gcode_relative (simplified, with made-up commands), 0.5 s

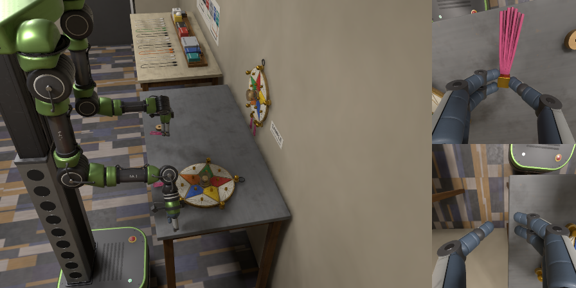R 408 -266 893, 0 1 -100, -17 99 1, 30, tips 0 -24 145, 12 23 147, -12 23 147. L 395 339 907, 0 1 -100, 17 98 1, 12, tips 0 14 145, 12 -15 146, -12 -15 146. Base. Camera 416 -1199 2110, 12 76 -64, 99 -13 4

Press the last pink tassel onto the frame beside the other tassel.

T1 G91 G1 X-4.7 Y-97.2 Z7.7 A0.0 B0.0 C2.8 S30.2
T2 G91 G1 X0.0 Y-0.3 Z0.1 A0.0 B0.0 C0.0 S0.0
